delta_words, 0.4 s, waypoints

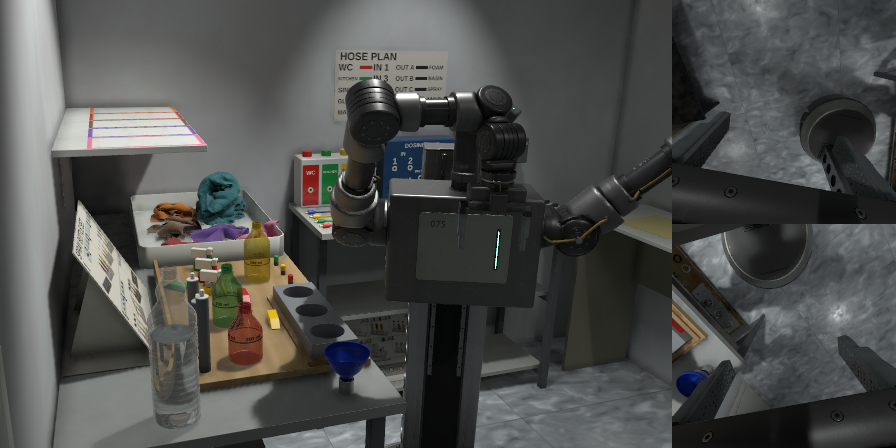R 326 413 1273, 0 100 0, 100 0 -8, 110. L 789 500 1179, 0 100 1, -100 0 7, 110. Base. Camera 695, 1 29 96, 100 -2 0

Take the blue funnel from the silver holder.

R up 1 away 4 tipaway 0 L up 1 away 3 tipaway 0 B500500474
